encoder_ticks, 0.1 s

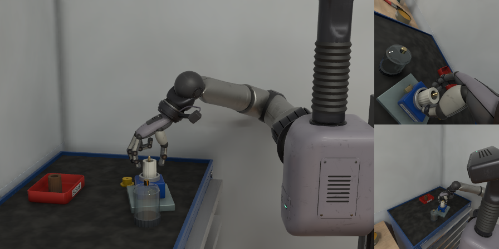R joints 146 93 55 134 -97 -76 34, 401 -239 98, 0 0 -100, 99 17 0, 42, tips 13 12 105, 20 67 105, 5 67 105, -9 35 52. Torso joints 772. Base. Camera 331 1065 532, -1 -97 -25, -100 1 0
3715,3103,2670,3574,942,1184,2432,42,13,12,105,20,67,105,5,67,105,-9,35,52,772,0,0,2048

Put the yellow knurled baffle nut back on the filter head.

3715,3103,2671,3574,943,1184,2432,42,13,12,105,20,67,105,5,67,105,-9,34,55,772,0,0,2048
